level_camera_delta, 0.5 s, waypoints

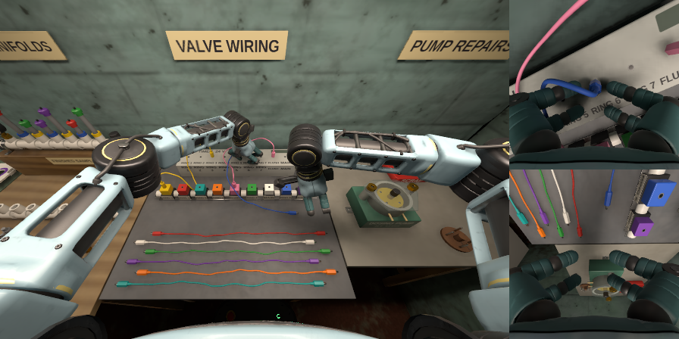R 176 435 262, 34 94 0, 0 0 100, 35, tips 19 -26 110, 19 25 109, -19 25 110, -19 -25 110. L -32 517 513, 12 96 26, 90 1 -44, 28, tips 19 22 109, 19 -22 109, -19 -21 109, -19 21 108. Base. Head 0 49. Camera 591, 0 75 66, 100 0 0

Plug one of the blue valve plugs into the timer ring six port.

R500500500500500500501t500499500i500500500m500500500r500500500 L492473488500500500499t500500500i500501500m500500500r500501501 B500500500
